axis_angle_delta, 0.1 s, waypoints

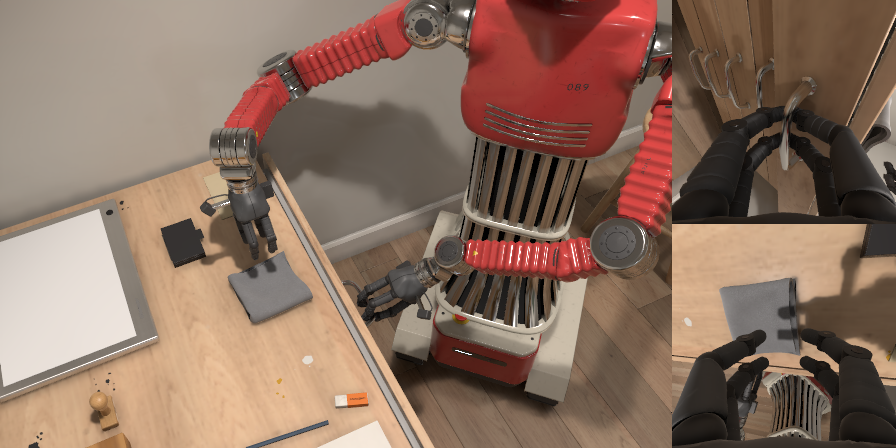R 477 -473 717, 13 13 -98, -69 -70 -18, 38, tips 18 -27 147, 18 27 147, -18 27 146, -18 -27 146. L 450 -250 539, 42 -69 -59, 42 -43 80, 0, tips 19 8 146, 18 -1 144, -18 -3 146, -18 5 147. Camera 1215 30 1793, -59 -26 -76, -35 93 -4

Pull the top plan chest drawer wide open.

right position: 0.0 0.0 -0.1; gripper: 3.9; thumb: 0.0 -0.1 0.0; index: 0.0 0.1 0.0; middle: 0.0 0.1 0.1; ring: 0.0 -0.1 0.0
left position: -5.2 5.3 0.0; rotation: 0.44 0.86 -0.25 4.8; thumb: 0.0 -2.6 -1.6; index: 0.0 3.1 -2.3; middle: 0.0 3.7 -2.8; ring: 0.0 -3.9 -3.0
